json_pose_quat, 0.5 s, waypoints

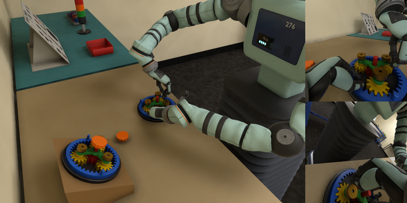R 367 -232 52, 0 -1 -100, -55 84 -1, 0, tips 11 46 98, 17 37 100, 3 47 104. L 425 -157 18, -39 -57 -73, -83 56 0, 1, tips 12 -29 105, 13 -49 105, 5 -37 63. Base. Camera 765 490 620, -35 -72 -60, -90 44 0
{"right": {"position": [0.367, -0.232, 0.052], "rotation": [0.003, 0.286, -0.958, 0.004], "gripper": 0.000, "thumb": [0.011, 0.046, 0.098], "index": [0.017, 0.037, 0.100], "middle": [0.003, 0.047, 0.104]}, "left": {"position": [0.425, -0.157, 0.018], "rotation": [0.326, 0.436, -0.821, 0.172], "gripper": 0.001, "thumb": [0.012, -0.029, 0.105], "index": [0.013, -0.049, 0.105], "middle": [0.005, -0.037, 0.063]}, "base": [0.000, 0.000, 0.000]}

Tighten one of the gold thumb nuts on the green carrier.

{"right": {"position": [0.370, -0.232, 0.055], "gripper": 0.017, "thumb": [0.013, 0.023, 0.105], "index": [0.018, 0.054, 0.105], "middle": [0.003, 0.054, 0.105]}, "left": {"position": [0.426, -0.157, 0.017], "rotation": [0.326, 0.436, -0.820, 0.174], "gripper": 0.000, "thumb": [0.012, -0.031, 0.104], "middle": [0.005, -0.036, 0.063]}}
